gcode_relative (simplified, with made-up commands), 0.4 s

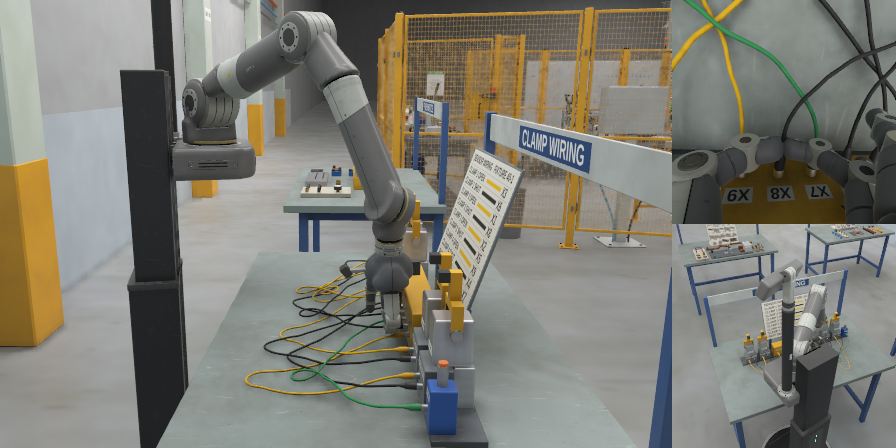R 415 -435 899, 5 14 -99, 15 98 14, 0, tips 0 -12 158, 30 95 177, 0 8 160, -30 95 176. Base. Camera 59 -1640 1409, 19 96 -22, 98 -20 0

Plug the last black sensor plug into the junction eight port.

G91 G1 X2.5 Y-0.3 Z1.6 A0.1 B-0.5 C-0.6 S0.0
M100 (thumb) 0.0 -12.4 6.6
M100 (index) 0.0 19.0 -10.8
M100 (middle) 0.0 18.5 10.6
M100 (ring) 0.0 18.5 -10.8
M100 (base) -0.2 0.0 0.0
